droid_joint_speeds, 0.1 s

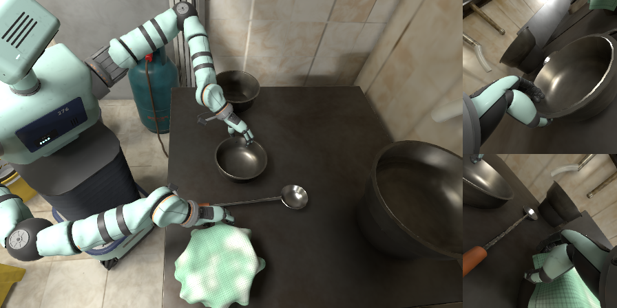R joints 95 20 -57 63 75 -60 34, 672 122 874, 15 15 -98, 69 69 21, 44, tips 13 11 104, 18 68 105, 4 68 105. L joints -35 115 33 120 48 -46 102, 535 409 858, 25 6 -97, -95 -20 -26, 33, tips 11 -16 104, 18 -61 105, 4 -61 105. Torso joints 131. Camera 845 -116 1613, -33 49 -81, 77 63 7

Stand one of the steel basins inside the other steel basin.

[0.00, 0.00, 0.00, 0.01, 0.00, 0.00, 0.01, 0.45, 0.000, 0.000, 0.000, 0.000, 0.000, 0.000, 0.000, 0.000, 0.000, 0.05, -0.14, -0.03, -0.03, 0.00, 0.31, -0.47, 0.69, -0.002, 0.021, 0.001, 0.000, -0.019, 0.000, 0.000, 0.000, 0.000, 0.000]
